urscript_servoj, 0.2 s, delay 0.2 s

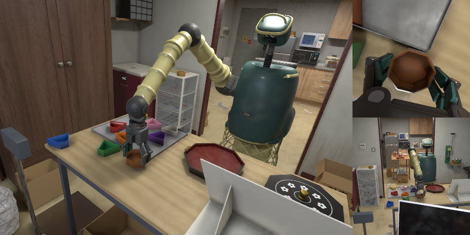R joints 129 8 11 79 -17 -52 4, 888 -209 40, 0 0 -100, -14 99 0, 90. Torso joints 530. Camera 1378 352 565, -73 -55 -40, -63 77 9
servoj([2.2565, 0.1312, 0.1976, 1.3809, -0.3001, -0.9135, 0.0761])
rq_move(49)
set_torso([0.530])

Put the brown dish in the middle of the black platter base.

servoj([2.3489, 0.1271, 0.2171, 1.4166, -0.2956, -0.9742, 0.0978])
rq_move(71)
set_torso([0.529])
